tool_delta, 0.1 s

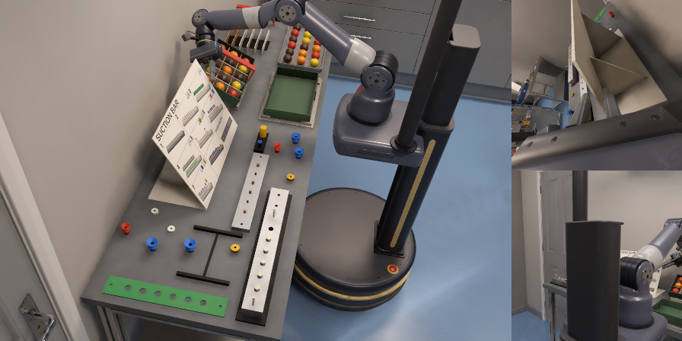R -118 1023 1466, 11 50 -86, -85 50 18, 26. Base. Camera 1213, 3 71 71, 100 -5 0

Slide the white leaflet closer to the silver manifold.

R499499519500500500510 B500500500
